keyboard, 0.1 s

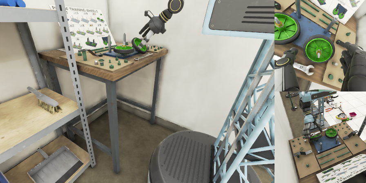R 39 125 931, -60 72 35, 19 -30 93, 148, tips 0 -87 176, 30 85 178, 0 85 178, -30 85 179. Base. Camera 1012, 2 49 87, 100 -3 0

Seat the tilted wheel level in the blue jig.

> a3 f5 w1 x5 thumb 0 -3 -2 index 0 1 -2 middle 0 -1 -1 ring 0 -1 -1
